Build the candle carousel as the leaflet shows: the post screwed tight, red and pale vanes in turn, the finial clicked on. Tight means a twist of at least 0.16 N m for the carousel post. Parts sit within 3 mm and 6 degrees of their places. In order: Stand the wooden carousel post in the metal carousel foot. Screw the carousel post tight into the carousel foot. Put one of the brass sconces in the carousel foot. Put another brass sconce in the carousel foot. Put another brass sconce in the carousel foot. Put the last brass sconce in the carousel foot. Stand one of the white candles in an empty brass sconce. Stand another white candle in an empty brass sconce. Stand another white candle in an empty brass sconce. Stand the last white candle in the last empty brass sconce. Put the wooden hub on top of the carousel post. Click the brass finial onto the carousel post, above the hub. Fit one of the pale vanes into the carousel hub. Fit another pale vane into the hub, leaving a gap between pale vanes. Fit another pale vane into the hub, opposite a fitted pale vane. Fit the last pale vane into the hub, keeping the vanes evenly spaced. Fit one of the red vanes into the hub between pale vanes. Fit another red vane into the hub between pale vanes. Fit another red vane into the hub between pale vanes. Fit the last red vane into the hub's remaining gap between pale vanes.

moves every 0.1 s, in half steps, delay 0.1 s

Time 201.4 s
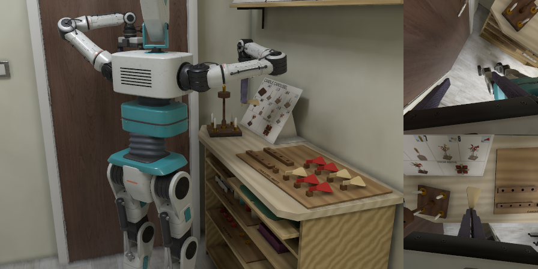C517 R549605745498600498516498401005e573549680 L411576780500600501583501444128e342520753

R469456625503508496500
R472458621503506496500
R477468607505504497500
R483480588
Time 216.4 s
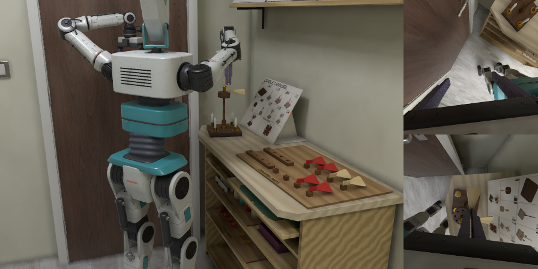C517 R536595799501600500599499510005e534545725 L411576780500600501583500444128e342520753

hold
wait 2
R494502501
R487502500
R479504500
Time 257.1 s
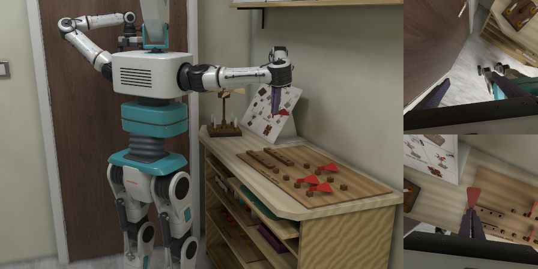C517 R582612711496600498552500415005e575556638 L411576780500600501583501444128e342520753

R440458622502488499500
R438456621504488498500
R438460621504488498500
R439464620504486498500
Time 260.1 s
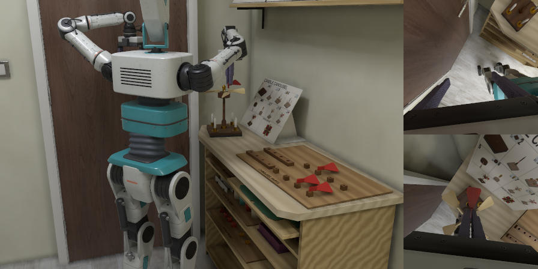C517 R537595795500600499573500432005e540542721 L411576781500600501583500444128e342520753

R496516505
hold
hold
hold
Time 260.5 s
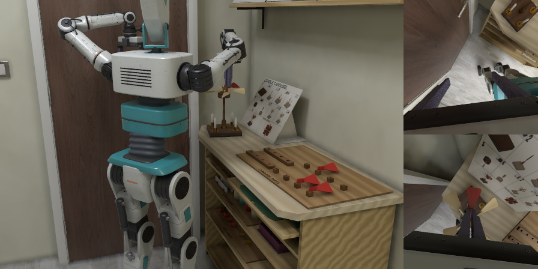C517 R536598796500600499574500433005e539544722 L411576781500600501583500444128e342520753

hold
R500502500
R500504500
R500508500
R500512500
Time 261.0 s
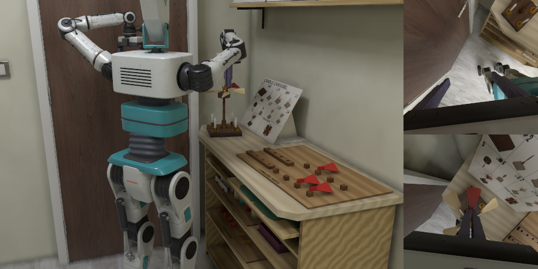C517 R536599796500600499574500433005e539544722 L411576781500600501583500444128e342520753

R500510500
R500508500
hold
hold
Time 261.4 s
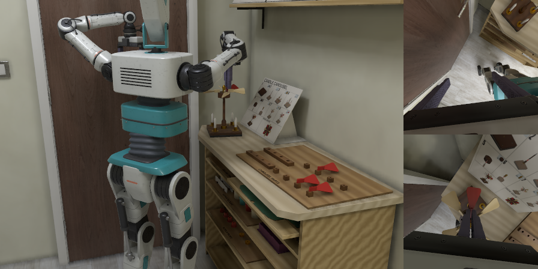C517 R536601796500600499574500433005e540545722 L411576781500600501583500444128e342520753

hold
hold
R501504502502496499500
R499510503502492499500
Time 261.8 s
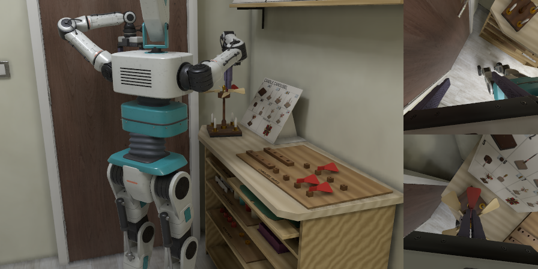C517 R536601796500600499574500433005e540545722 L411576781500600501583500444128e342520753

R498510501500492500500
R497506499500494500500
hold
hold
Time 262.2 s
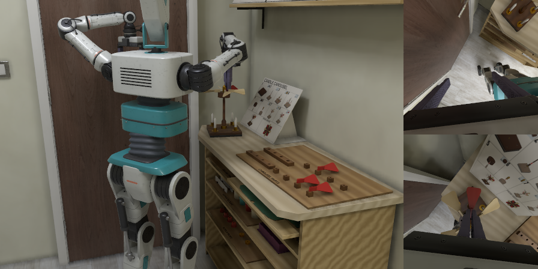C517 R536602796500600500577500437005e541546722 L411576781500600501583500444128e342520753

R500502500498500501514
R500502500498500501505
hold
hold
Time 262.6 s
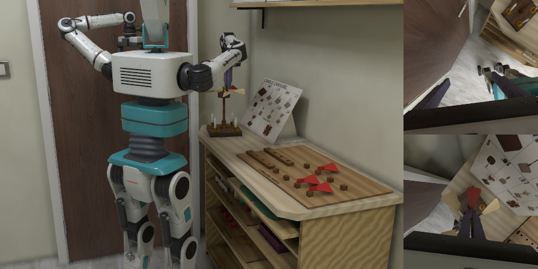C517 R536603796500600499577500437016e540546722 L411576781500600501583500444128e342520753

hold
R500500500
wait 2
R500484500
R502468499
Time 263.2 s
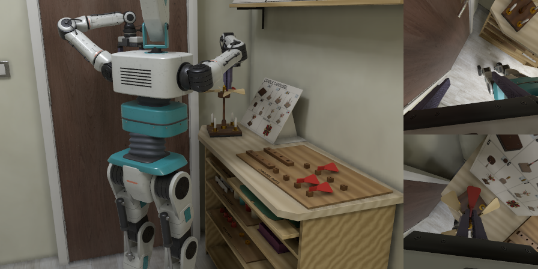C517 R536603796500600499577500437009e540545722 L411576781500600501583500444128e342520753

R501456497
R504456491500500500511
R518472466
R533490435e573478437
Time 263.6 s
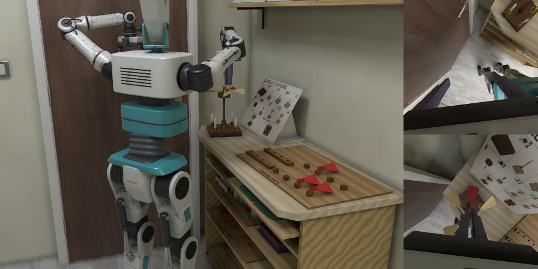C517 R536594795500600500577500437009e539542721 L411576781500600501583500444128e342520753

R549504404500504500500e593472406
R558516383498508501500e596482386
R561522375497510504500
R561524375497512504500
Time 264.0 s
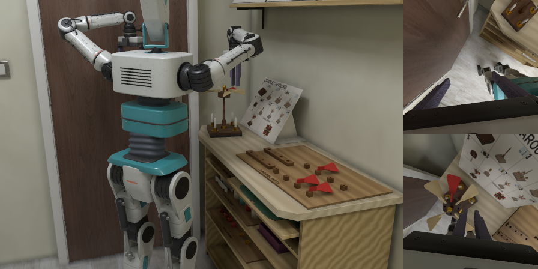C517 R548595773500600500575500434020e563538696 L411576780500600501583500444128e342520753

R560528378497512504500
R559530381496512502500
R559532381496514502500
R559536381496514502500
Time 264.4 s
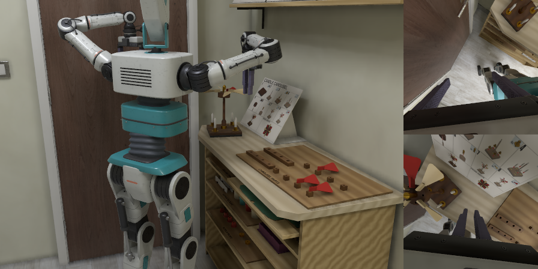C517 R559600750499600500570501428020e572542676 L411576780500600500583500444128e342520753

R561536380496512502500
R561536380497512504500
R561536380497514504500e491536385
R561536380496514502500
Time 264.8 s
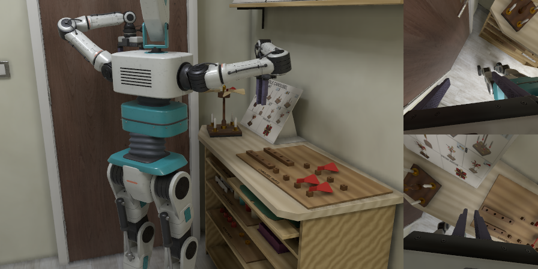C517 R574609720496600499561502421020e575552642 L411576781500600500583500444128e342520753

R558536383498512501500
R558538383497512499500
R560540382496512500500
R561542380496512502500
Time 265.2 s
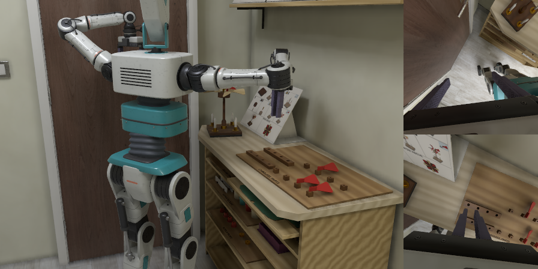C517 R586616697496600499554502416020e570560625 L411576780500600501583500444128e342520753

R563544380498512501500
R564544382497512499500
R561544384497514499500
R556544384498514501500
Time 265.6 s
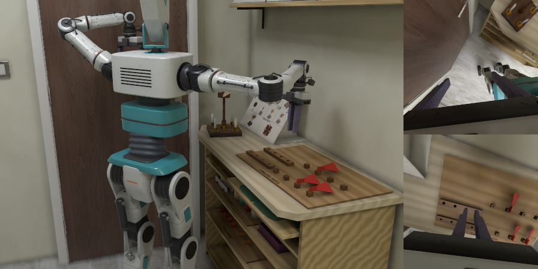C517 R602627668494600498545501410020e559569608 L411576780500600501583500444128e342520753

R556546384498512501500e473518474
R558550388497510499500e482514483
R550550406497506499500e489506492
R539544428497504499500e496502497
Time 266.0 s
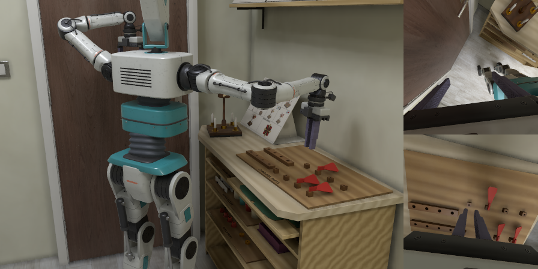C517 R614638642492600498536501407020e554572603 L411576780500600501583500444128e342520753

R526532455
R515524476
R507512492
hold
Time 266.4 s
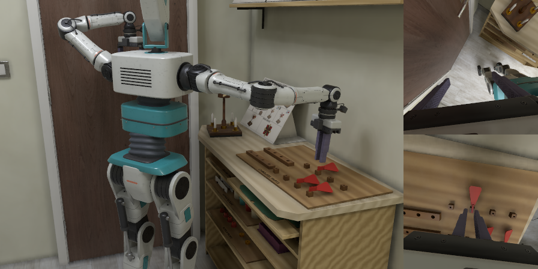C517 R618644634492600498535501406020e555572603 L411576780500600501583500444128e342520753

hold
hold
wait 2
R498500501
hold
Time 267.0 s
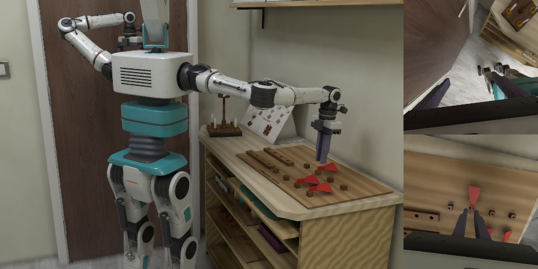C517 R619645634493600497535500406020e555572603 L411576781500600501583500444128e342520753

hold
hold
R503502501
R504504500
R504508498
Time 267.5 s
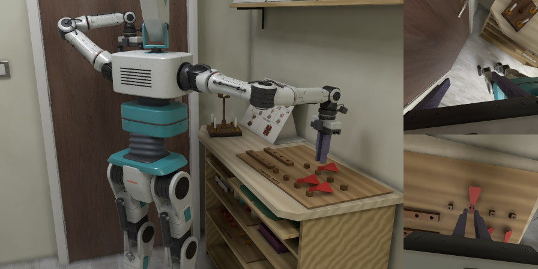C517 R619645634493600497535500406020e555572604 L411576781500600501583500444128e342520753

R503512496
R501518497
R501522497
R499520498
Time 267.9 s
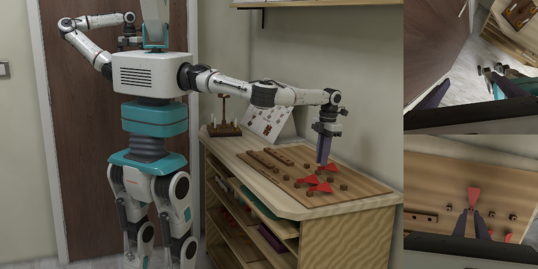C517 R619648633493600497535500406020e555571604 L411576781500600501583500444128e342520753

R499516498
R500512500
R500506500
hold
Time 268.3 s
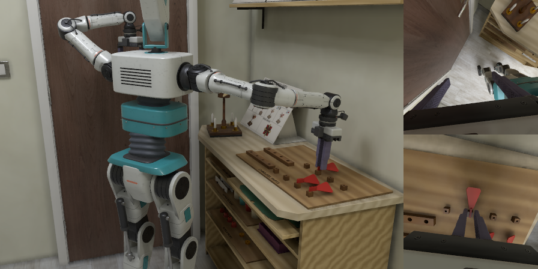C517 R619651633493600497535500406020e556571604 L411576781500600501583500444128e342520753

R500500500500500500480
hold
hold
hold
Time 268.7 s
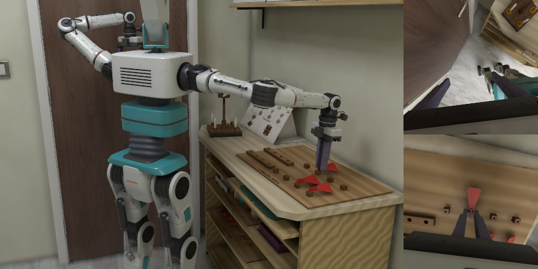C517 R619651633493600497535500407014e556571604 L411576781500600501583500444128e342520753

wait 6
R499500498
hold
hold
R500484500
R500466500
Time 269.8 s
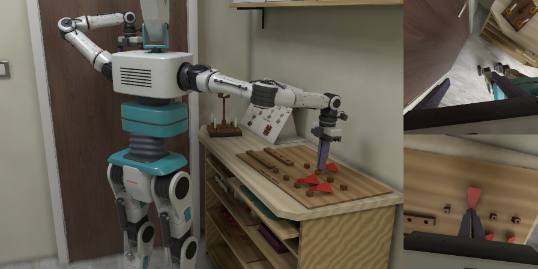C517 R619651633493600497535500407005e555571604 L411576781500600501583500444128e342520753

R499454503
R497450511
R482448534500502500500e497506499
R464448564500506500500e497508499
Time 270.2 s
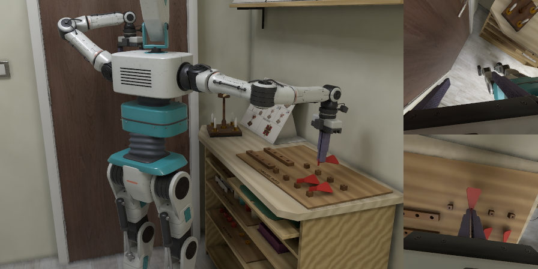C517 R619642634493600497535500406005e555571603 L411576780500600501583500444128e342520753

R448446586500512500500e505504504
R438446601500518500500
R435448612500522500500
R433452617499526503500
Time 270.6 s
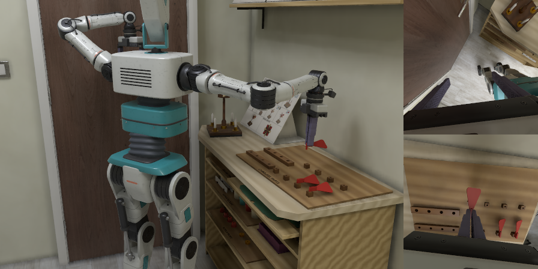C517 R608630651494600498527499404005e555572604 L411576780500600501583500444128e342520753

R433454617499528503500
R432456615500526500500
R431458613502526499500
R432460615500528500500
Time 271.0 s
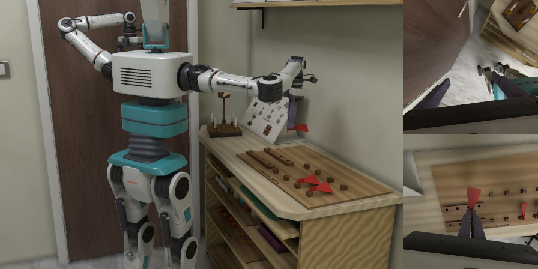C517 R591619679495600498505498400005e565565615 L411576781500600501583501444128e342520753

R433458617500528500500
R435456616500526500500e541452589
R436454618502526499500e534444598
R434454619502528499500e527444606
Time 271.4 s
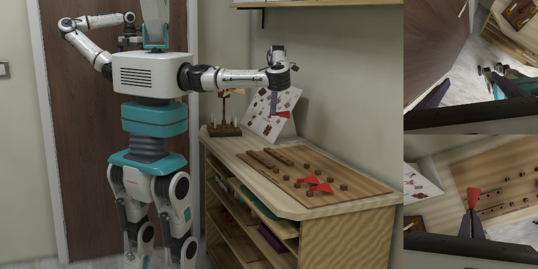C517 R577609704496600498485497401005e574555635 L411576781500600501583501444128e342520753

R432460620502528499500e516448616
R433464621502528499500e506450622
R434464619502528499500e494452621
R433464617502526499500e481454619
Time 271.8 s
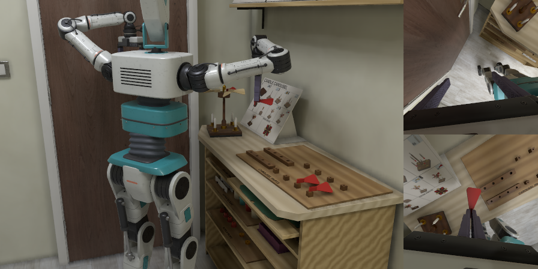C517 R563601727497600499467498406005e576546655 L411576781500600501583501444128e342520753

R435464616503526496500
R435464616503526496500
R435470616501526497500
R435476616502524499500
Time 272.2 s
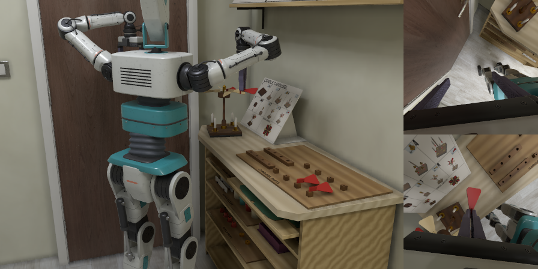C517 R546592755499600499446498416005e565535689 L411576781500600501583501444128e342520753

R443488605504516498500
R453498586504510498500
R471508556
R486514530
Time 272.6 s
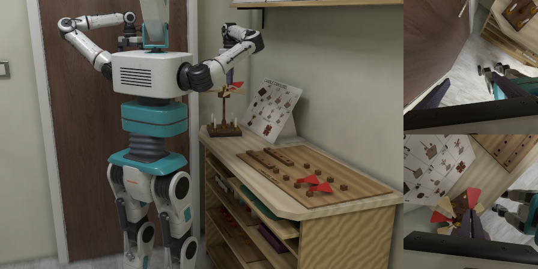C517 R534590776500600499437499422005e553534707 L411576781500600501583501444128e342520753

R498512513
R499504503
hold
hold
